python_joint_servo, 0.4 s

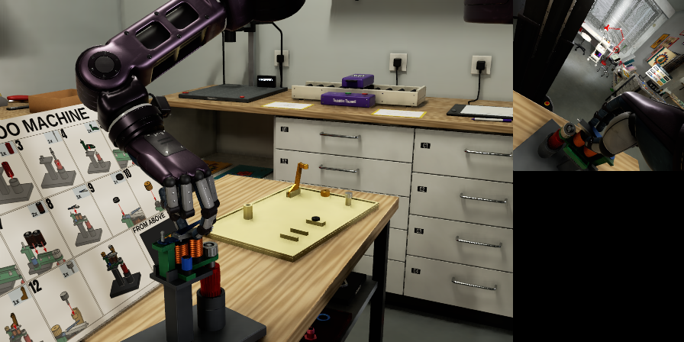R joints 74 -3 -118 33 145 -80 -117, 470 51 160, -10 3 -99, -77 64 9, 15, tips 13 25 105, 20 53 105, 6 53 106, -9 34 54, -18 33 49. Torso joints 890. Base. Camera 435 683 402, -6 -96 -27, -100 7 0
arm.servo_j([1.292, -0.051, -2.053, 0.568, 2.530, -1.401, -2.050])
arm.gripper.move(0.015)
arm.move_thumb(0.013, 0.025, 0.105)
arm.move_index(0.020, 0.053, 0.105)
arm.move_middle(0.006, 0.053, 0.106)
arm.move_ring(-0.009, 0.034, 0.054)
arm.move_little(-0.018, 0.033, 0.049)
torso.move(0.890)
base.move(0.000, 0.000, 0.000)

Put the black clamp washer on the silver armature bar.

arm.servo_j([1.379, 0.056, -2.034, 0.800, 2.505, -1.363, -1.987])
arm.gripper.move(0.029)
arm.move_thumb(0.013, 0.018, 0.105)
arm.move_index(0.020, 0.060, 0.105)
arm.move_middle(0.006, 0.060, 0.106)
arm.move_ring(-0.009, 0.033, 0.056)
arm.move_little(-0.018, 0.032, 0.050)
